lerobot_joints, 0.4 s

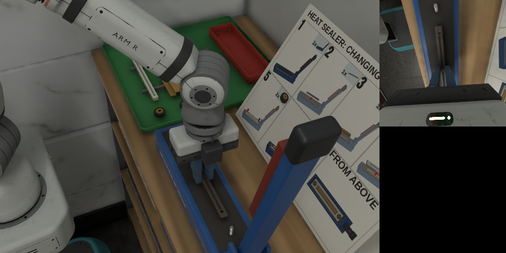R joints 34 10 117 0 53 62, 412 -235 79, 0 0 -100, 99 -11 0, 13. Torso joints 380. Base. Camera 157 -687 717, 32 63 -70, 89 -46 -1
{"j1.pos": 33.9, "j2.pos": 10.0, "j3.pos": 117.4, "j4.pos": 0.2, "j5.pos": 52.8, "j6.pos": 62.1, "grip.pos": 12, "t1.pos": 380.0, "forward.pos": 0.0, "left.pos": 0.0, "turn_left.pos": 0.0}

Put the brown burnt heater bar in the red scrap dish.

{"j1.pos": 33.9, "j2.pos": 8.3, "j3.pos": 115.5, "j4.pos": 0.2, "j5.pos": 56.3, "j6.pos": 62.2, "grip.pos": 0, "t1.pos": 380.0, "forward.pos": 0.1, "left.pos": 0.0, "turn_left.pos": 0.0}
